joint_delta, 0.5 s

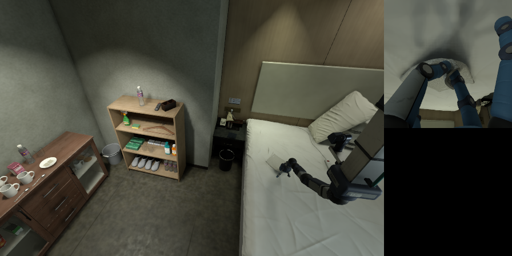R joints -2 47 34 0 -61 -49, 614 25 63, 34 2 -94, 58 78 23, 0, tips 0 -4 147, 90 0 145, -1 9 151, -89 0 145. Torso joints 311. Base. Camera -732 770 1529, 79 13 -60, 16 -99 0

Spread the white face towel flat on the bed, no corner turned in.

R500499501499499501500t500529478i501500500m500453461r500500500 B495501500
